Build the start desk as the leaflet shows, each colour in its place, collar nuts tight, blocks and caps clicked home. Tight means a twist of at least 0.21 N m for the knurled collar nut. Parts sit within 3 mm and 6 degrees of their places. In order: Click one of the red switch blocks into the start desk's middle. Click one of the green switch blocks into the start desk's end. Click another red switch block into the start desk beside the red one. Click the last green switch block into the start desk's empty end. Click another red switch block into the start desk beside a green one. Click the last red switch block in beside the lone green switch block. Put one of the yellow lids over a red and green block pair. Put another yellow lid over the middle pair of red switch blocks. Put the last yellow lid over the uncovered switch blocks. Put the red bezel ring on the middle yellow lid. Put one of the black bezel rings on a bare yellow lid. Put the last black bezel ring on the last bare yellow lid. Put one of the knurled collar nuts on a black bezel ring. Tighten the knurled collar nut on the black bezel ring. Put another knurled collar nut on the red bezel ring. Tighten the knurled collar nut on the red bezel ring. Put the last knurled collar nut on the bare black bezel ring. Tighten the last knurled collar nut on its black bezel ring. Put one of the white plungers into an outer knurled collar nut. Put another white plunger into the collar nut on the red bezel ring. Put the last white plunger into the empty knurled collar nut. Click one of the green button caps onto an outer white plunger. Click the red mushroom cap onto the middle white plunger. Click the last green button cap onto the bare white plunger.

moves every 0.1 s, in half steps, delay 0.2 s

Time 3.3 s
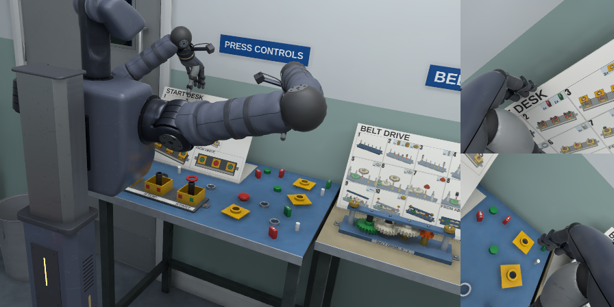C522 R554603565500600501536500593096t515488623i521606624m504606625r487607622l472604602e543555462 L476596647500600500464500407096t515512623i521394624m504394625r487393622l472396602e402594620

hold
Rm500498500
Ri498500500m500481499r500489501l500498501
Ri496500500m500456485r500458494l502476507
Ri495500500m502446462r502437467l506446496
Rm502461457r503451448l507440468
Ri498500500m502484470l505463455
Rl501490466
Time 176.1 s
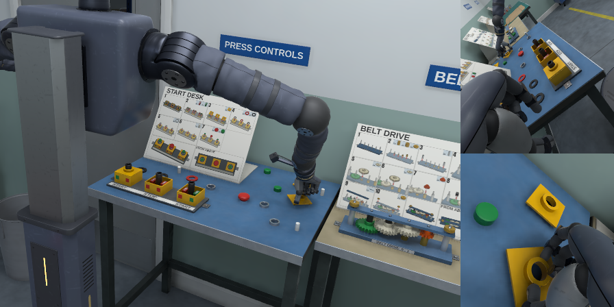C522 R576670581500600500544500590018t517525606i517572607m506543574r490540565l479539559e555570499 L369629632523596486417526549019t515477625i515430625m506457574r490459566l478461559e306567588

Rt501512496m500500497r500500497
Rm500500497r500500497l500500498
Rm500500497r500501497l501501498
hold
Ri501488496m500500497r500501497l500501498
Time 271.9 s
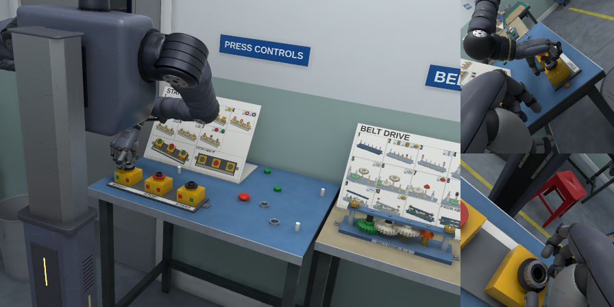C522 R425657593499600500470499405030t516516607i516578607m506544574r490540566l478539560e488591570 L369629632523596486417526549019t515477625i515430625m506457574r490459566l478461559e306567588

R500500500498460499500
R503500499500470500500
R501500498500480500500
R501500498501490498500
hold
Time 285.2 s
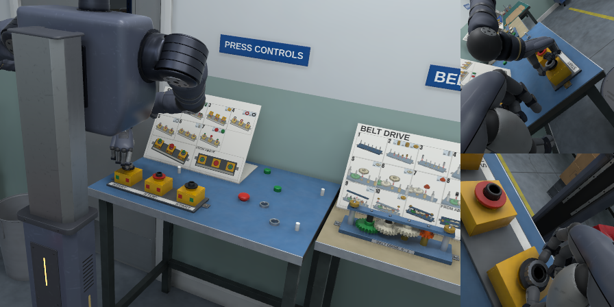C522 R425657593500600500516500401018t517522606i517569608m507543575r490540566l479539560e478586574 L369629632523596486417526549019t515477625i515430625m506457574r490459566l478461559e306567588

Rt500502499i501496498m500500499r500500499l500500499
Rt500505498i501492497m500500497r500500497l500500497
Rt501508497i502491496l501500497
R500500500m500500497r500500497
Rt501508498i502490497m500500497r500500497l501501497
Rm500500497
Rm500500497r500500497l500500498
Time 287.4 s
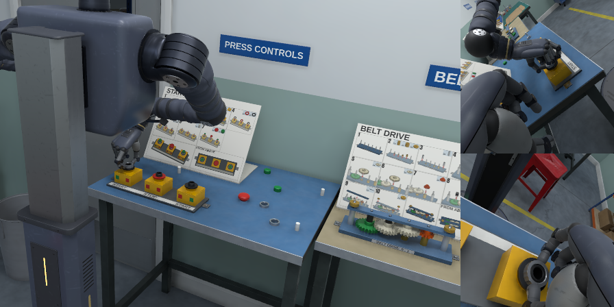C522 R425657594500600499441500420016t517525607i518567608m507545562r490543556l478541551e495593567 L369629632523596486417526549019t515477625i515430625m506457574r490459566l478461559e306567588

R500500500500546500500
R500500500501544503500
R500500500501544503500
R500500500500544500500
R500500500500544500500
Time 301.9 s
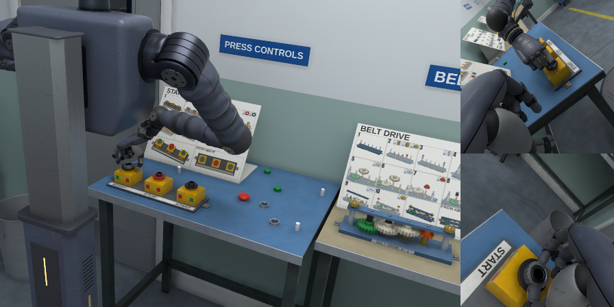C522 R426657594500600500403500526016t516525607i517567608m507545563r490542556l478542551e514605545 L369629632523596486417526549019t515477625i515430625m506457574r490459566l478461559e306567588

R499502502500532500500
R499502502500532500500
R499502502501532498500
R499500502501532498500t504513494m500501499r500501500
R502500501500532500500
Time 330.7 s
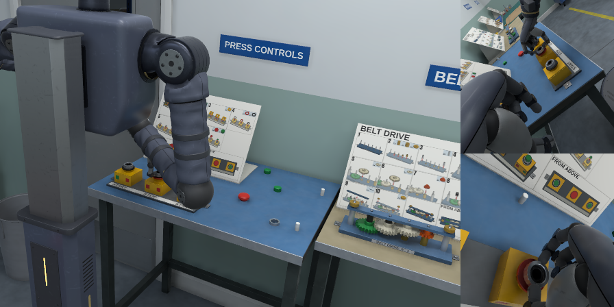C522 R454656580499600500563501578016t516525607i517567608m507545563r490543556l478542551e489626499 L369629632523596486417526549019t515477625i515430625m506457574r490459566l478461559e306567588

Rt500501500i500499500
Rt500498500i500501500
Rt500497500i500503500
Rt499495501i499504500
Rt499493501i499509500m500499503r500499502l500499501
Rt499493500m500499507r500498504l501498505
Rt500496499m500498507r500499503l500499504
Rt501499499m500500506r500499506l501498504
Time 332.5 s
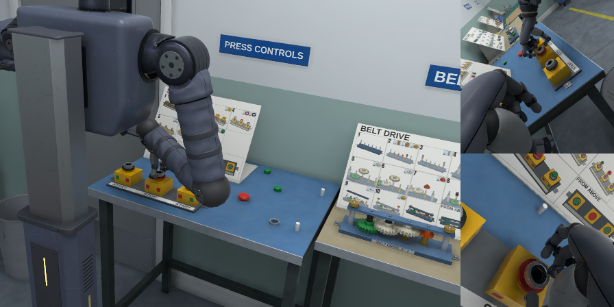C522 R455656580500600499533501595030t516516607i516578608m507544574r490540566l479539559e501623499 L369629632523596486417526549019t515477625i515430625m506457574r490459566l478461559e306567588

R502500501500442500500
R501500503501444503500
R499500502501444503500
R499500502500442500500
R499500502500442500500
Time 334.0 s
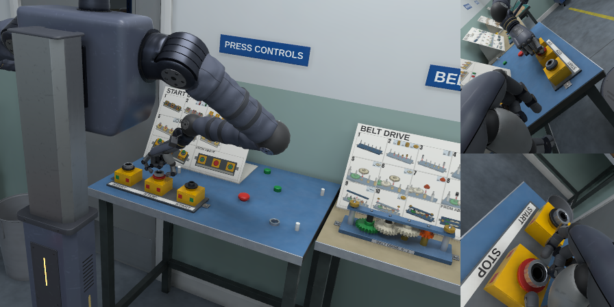C522 R454656581500600501403500526030t516516607i516578608m507544574r490540566l479539560e538594527 L369629632523596486417526549019t515477625i515430625m506457574r490459566l478461559e306567588

R498500499498444499500
R498500499499442502500
R498500499499442502500
R498500499500444500500
R498498499501444498500
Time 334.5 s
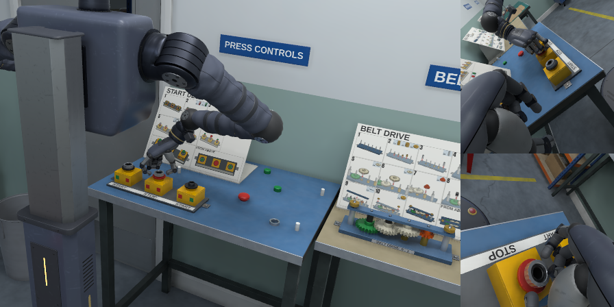C522 R454656581499600500404499472030t516516607i516578608m507544574r490540566l479539560e533592540 L369629632523596486417526549019t515477625i515430625m506457574r490459566l478461559e306567588

R499500497500442500500e469488549
R499500497498442499500
R500500500501444498500
R500500500500444500500
R501500498500444500500
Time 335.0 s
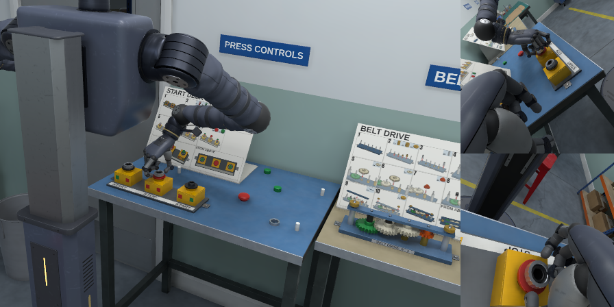C522 R453656581499600500433499426030t516516607i516578608m507544574r490540566l479539560e525590553 L369629632523596486417526549019t515477625i515430625m506457574r490459566l478461559e306567588

R499500497500444500500
R499500497501444498500
R499500497501444498500
R499500497498444499500e465484531
R501498498498446499500
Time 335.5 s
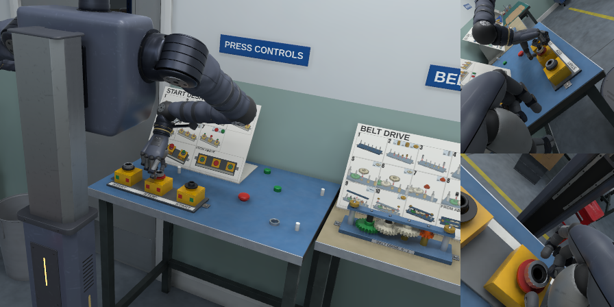C522 R453656580499600500481500402030t516516607i516578608m507544574r490540566l479539560e516588562 L369629632523596486417526549019t515477625i515430625m506457574r490459566l478461559e306567588

R500498500500454500500
R500500500501464498500
R501500498501476498500
R501500498500486500500
hold
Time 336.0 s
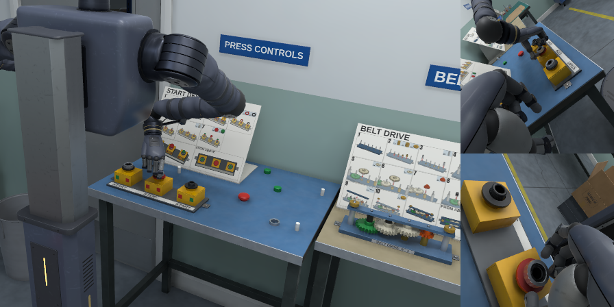C522 R453656580500600499527500404030t516516607i516578608m507544574r490540566l479539560e508584568 L369629632523596486417526549019t515477625i515430625m506457574r490459566l478461559e306567588

hold
Rt500503500i500497500
Rt500505500i500496500
Rt501505500i501495500
Rt501504500i501495500
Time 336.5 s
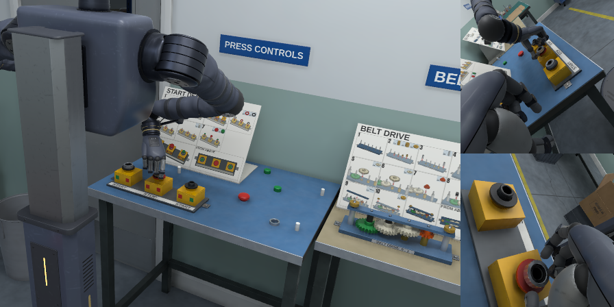C522 R453656580500600500533499405027t516517607i516576608m507544574r490540566l479539560e507584569 L369629632523596486417526549019t515477625i515430625m506457574r490459566l478461559e306567588

Ri501495500
Ri500495500
Rt500501500i500495500
Rt500503500i500495500
Rt500504500i500500499
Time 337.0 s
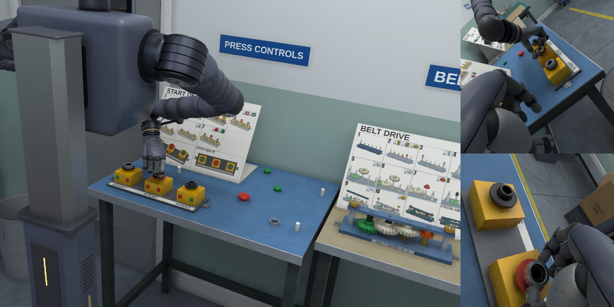C522 R453656580500600499533499405019t517522607i517568608m507544574r490540566l479539560e507584569 L369629632523596486417526549019t515477625i515430625m506457574r490459566l478461559e306567588

Rt500501499i500498499
Rt500504498i501494497m500500498r500500497l500501498
Rt501507497i502490496m500500497l501500497
Rt501508497m500500497r500500497l501501497
Rt501509497i502490496m500500497r500500497l501501498
R502500501500510500500m500500497r500500497l500500498
R502500501500522500500m500500497r500500497l500500498
R502500501500534500500m500500497r500500497l500500498
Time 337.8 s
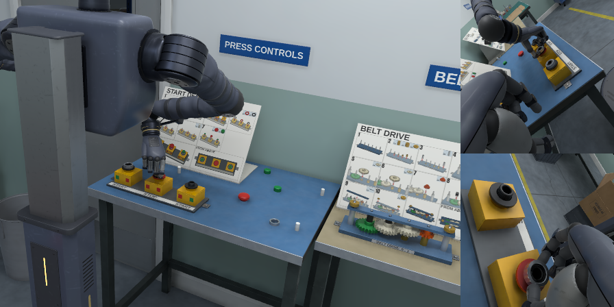C522 R453656580500600499533499405015t517525606i518566608m507544570r490540562l479540556e507584569 L369629632523596486417526549019t515477625i515430625m506457574r490459566l478461559e306567588

R500500500500542500500
R500500500500546500500t501507497m500500497r500501497l500501498
R500500500500548500500
R500500500500548500500e530504477
R502500501502548501500m500501498r499501499l500501499
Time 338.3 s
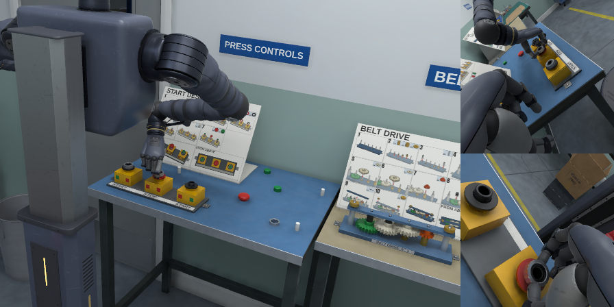C522 R453656580500600499500499400015t517525606i518567608m507544566r490541558l479540553e512587565 L369629632523596486417526549019t515477625i515430625m506457574r490459566l478461559e306567588

R502500501502548501500
R502500501500548500500
R502498501500548500500r500501499l500500499
R502498501500548500500
R500500500501548503500
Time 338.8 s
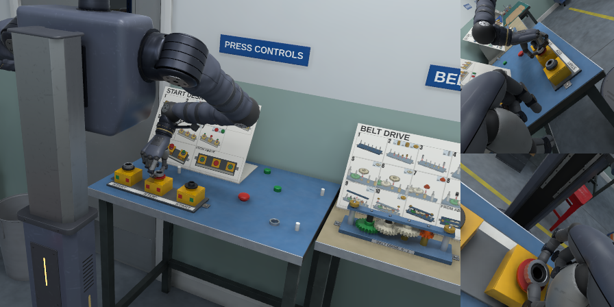C522 R453657581500600499456500410015t517525606i518567608m507545563r490542556l478542551e519589558 L369629632523596486417526549019t515477625i515430625m506457574r490459566l478461559e306567588

R500500500502548501500
R500500500500548500500e530500469
R500500500500546500500
R500500500502546501500
R500498500502548501500
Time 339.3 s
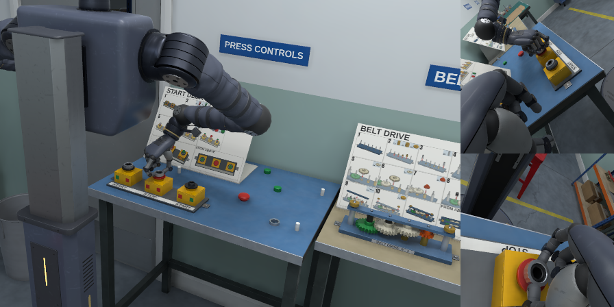C522 R454657581500600499421500439015t517525607i518567608m507545563r490543556l478542551e528590549 L370629632523596486417526549019t515477625i515430625m506457574r490459566l478461559e306567588

R500498500500548500500
R500500500500546500500
R500500500502546501500
R500500500502548501500
R500500500500548500500
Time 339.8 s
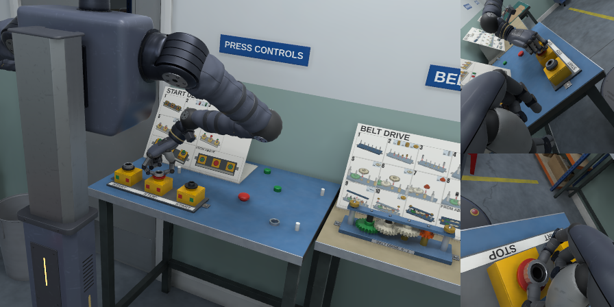C522 R454657581500600499402500480015t517525607i518567608m507545563r490543556l478542551e534591539 L370629632523596486417526549019t515477625i515430625m506457574r490459566l478461559e306567588

R500500500500548500500
R500500500500548500500
R501500498500548500500
R501500498500548500500
R500500500500546500500
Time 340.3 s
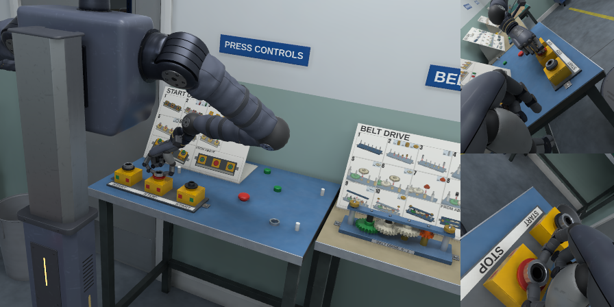C522 R454657581500600500403500525015t517525607i518567608m507545563r490543556l478542551e538594528 L370629632523596486417526549019t515477625i515430625m506457574r490459566l478461559e306567588

R500500500501546498500
R500500500501548498500
R500500500501548498500
R500500500501548498500
R500500500500548500500
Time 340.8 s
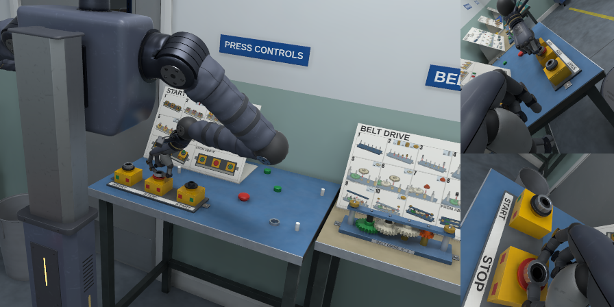C522 R455657581499600500424500565015t517525607i518567608m507545563r490543556l478542551e536600517 L370629632523596486417526549019t515477625i515430625m506457574r490459566l478461559e306567588

R500500500500548500500
R500500500501548498500
R500500500501548498500e457534475
R500500500501548498500
R500500500501548498500
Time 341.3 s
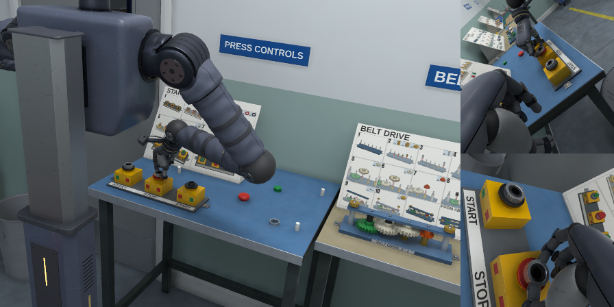C522 R455657581499600500460499592015t517525607i518567608m507545563r490543556l478542551e527610507 L370629632523596486417526549019t515477625i515430625m506457574r490459566l478461559e306567588

R500500500499548497500
R500500500499548497500
R500500500500548500500
R500500500500548500500e441526496
R500500500499548497500
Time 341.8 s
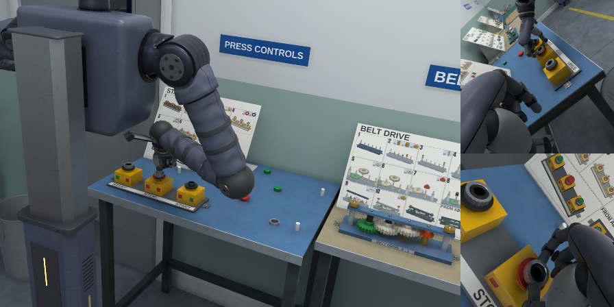C522 R455657580500600501505499600015t517525607i518567608m507545563r490543556l478542551e513618501 L369629632523596486417526549019t515477625i515430625m506457574r490459566l478461559e306567588

R498498499499548497500
R499500502498538499500
R499500502498526499500
R500500500499514497500
hold
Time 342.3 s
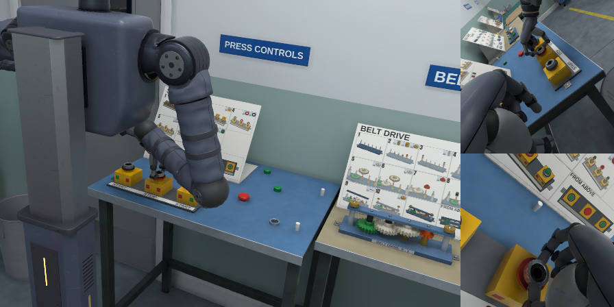C522 R455657580499600501546500589015t517525607i518567608m507545563r490543556l478542551e498624499 L369629632523596486417526549019t515477625i515430625m506457574r490459566l478461559e306567588

hold
hold
Rt502506498i501493497
Rt500502499i500497499
Rt500499500i500501500
Rt499498500i500502500
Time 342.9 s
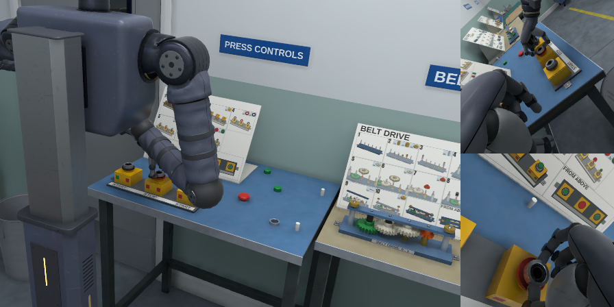C522 R455657580500600501551499586015t517525607i518567608m507545563r490543556l478542551e495625499 L369629632523596486417526549019t515477625i515430625m506457574r490459566l478461559e306567588

R501500503t499496501i500503500
Rt500495501i500504500
R500500500t498491501i499509500m500499505r500500503l500498504
Rt499493500m500498507r500499504l500499503
Rt500497499i499505499m500499508r500498507l501498506
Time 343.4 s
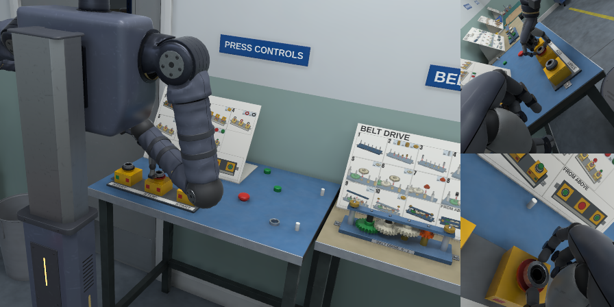C522 R455656580501600500551499586023t516520608i517572608m507545563r490543556l478542551e495625499 L369629632523596486417526549019t515477625i515430625m506457574r490459566l478461559e306567588

Rt501501499m500500506r500500504l501500503
Rr500500504l500500503
R500500500500494500500m499501502r500500502l500500502
R500500500500484500500r500500502
R500500500500474500500m500500501r500500502
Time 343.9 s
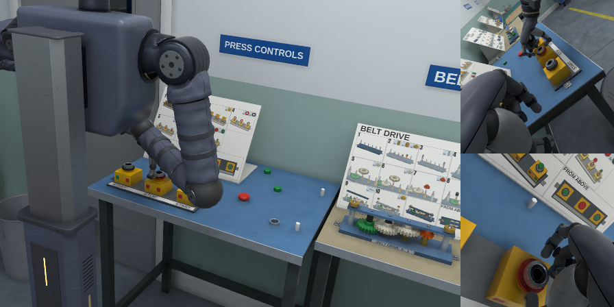C522 R455657580501600500550499586030t516516607i516578607m507543573r490541563l478540557e495625499 L369629632523596486417526549019t515477625i515430625m506457574r490459566l478461559e306567588

R502500501500462500500r500499501l501500501e554484504
R501500503500452500500r500499501
R501500503499446502500
R500498500501442503500
R500498500502442501500e574462519
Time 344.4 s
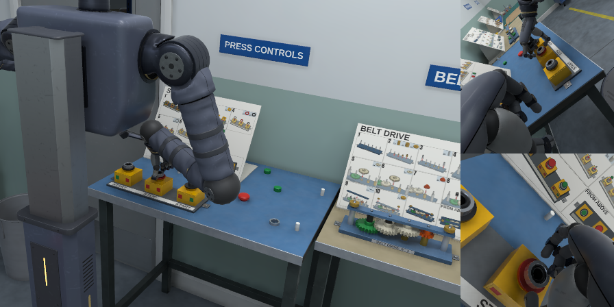C522 R455657580501600500519500598030t516516607i516578607m506543574r490540566l479540559e506622500 L369629632523596486417526549019t515477625i515430625m506457574r490459566l478461559e306567588

R500500500500442500500
R501500503499442502500
R501500503499442502500
R499498502499442502500
R499500502499442502500
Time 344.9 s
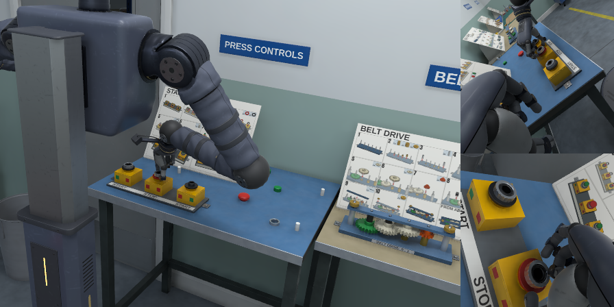C522 R455657581500600501464500593030t516516607i516578607m506543574r490540566l479540559e524612506 L369629632523596486417526549019t515477625i515430625m506457574r490459566l478461559e306567588

R499500502499442502500
R499500502499442502500
R499498502499440502500
R500498500500440500500
R499500502500442500500
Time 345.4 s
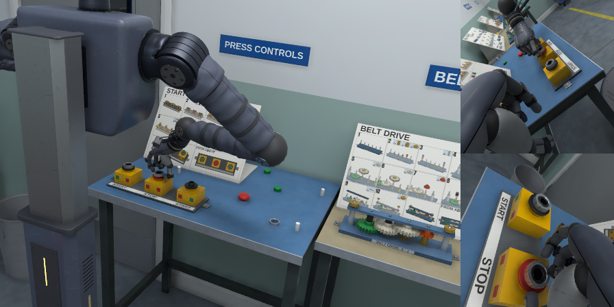C522 R454657581500600500420500560030t516516607i516578607m506543574r490540566l479540559e536600517 L369629632523596486417526549019t515477625i515430625m506457574r490459566l478461559e306567588

R497500501499442502500
R497500501499442502500
R497500501500442500500
R498500499500442500500
R499498497500442500500
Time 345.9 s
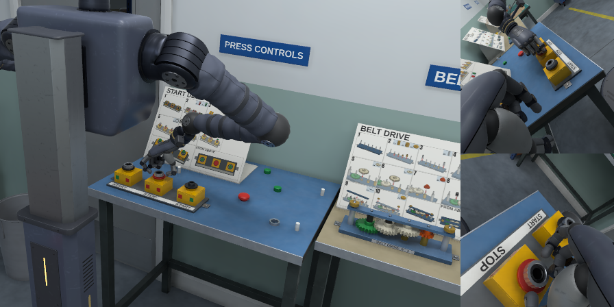C522 R454657581500600500400500509030t516516607i516578607m506543574r490540566l479540559e538591532 L369629632523596486417526549019t515477625i515430625m506457574r490459566l478461559e306567588

R499498497498442499500
R500500500498442499500
R500500500500442500500
R498500499500442500500
R498502499500442500500
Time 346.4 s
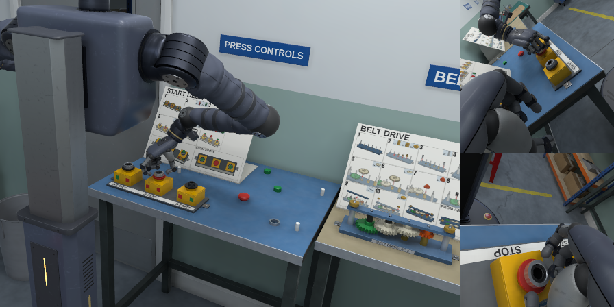C522 R454656581500600500411500455030t516516607i516578607m506543574r490540566l479540559e532590544 L369629632523596486417526549019t515477625i515430625m506457574r490459566l478461559e306567588

R498500499500442500500e464488547
R499500497500442500500
R499498497500442500500
R499500497498442499500
R500500500501442498500
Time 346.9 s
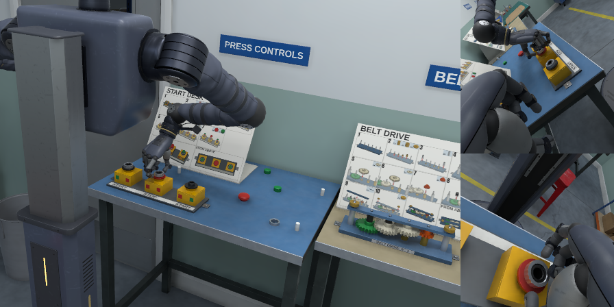C522 R454657581499600500448499414030t516516607i516578607m506543574r490540566l479540559e523588556 L369629632523596486417526549019t515477625i515430625m506457574r490459566l478461559e306567588

R501500498501442498500
R501500498501442498500
R499500497500444500500e465486531
R501500498498450499500
R501500498498458499500
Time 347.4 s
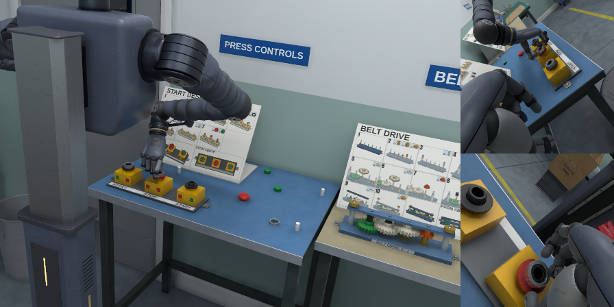C522 R453657580500600500502500400030t516516607i516578607m506543574r490540566l479540559e513586565 L369629632523596486417526549019t515477625i515430625m506457574r490459566l478461559e306567588

R501500498500470500500
R500500500500480500500
R500500500500490500500
hold
hold
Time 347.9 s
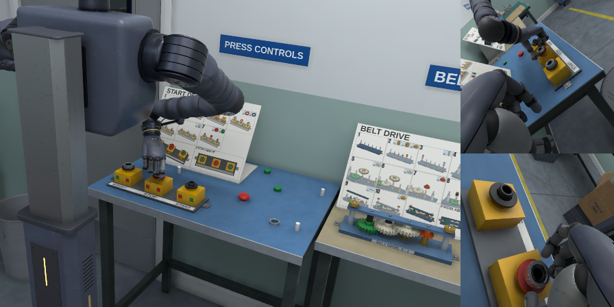C522 R453657580500600499533499405030t516516607i516578607m506543574r490540566l479540559e507583569 L369629632523596486417526549019t515477625i515430625m506457574r490459566l478461559e306567588

Rt500504499i500496500
Rt500505499i500495500
Rt500506499i500495500
Rt501504500i501495500
Ri501495500
Ri500495500
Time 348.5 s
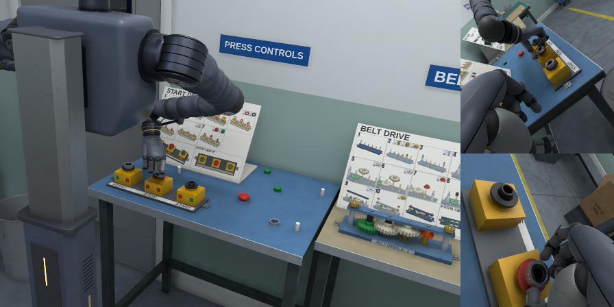C522 R453657580500600499533499405022t516522606i517573607m506543574r490540566l479540559e507583569 L369629632523596486417526549019t515477625i515430625m506457574r490459566l478461559e306567588

Rt500501500i500495500
Rt500499500i499500500
Rt500502499i501498499m500500499r500500499
Rt500506498i501495497m500500497r500500497l500500497
Rt500508498i501492497
Rm500500497r500500497
Rt501508498i501491497m500500497r500500497l500500498
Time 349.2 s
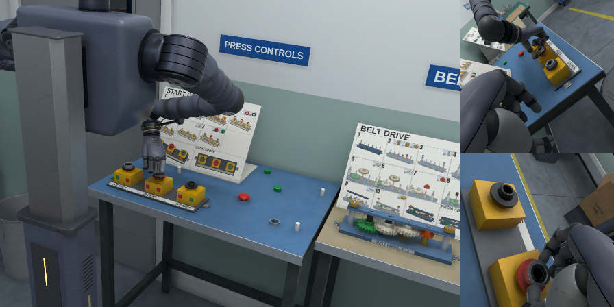C522 R453657580500600499533499405017t517524606i517568607m506544573r490540565l479540558e507583569 L369629632523596486417526549019t515477625i515430625m506457574r490459566l478461559e306567588

Rm500500497l501501498
Rm500500497r500500497l501501498
Rm500500497l500501498
R500500500500510500500m500500497r500501497l500500498
R500498500500522500500
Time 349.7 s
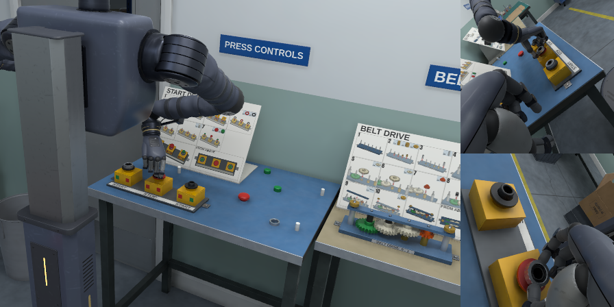C522 R453657580500600499533499405016t517525606i517568607m506544568r490540560l479540554e507583569 L369629632523596486417526549019t515477625i515430625m506457574r490459566l478461559e306567588

R500500500500534500500m500500497r500501498l500501498
R500500500500542500500
R500500500500548500500
R500500500500548500500m500501499r500501499
R500500500500548500500e528504481
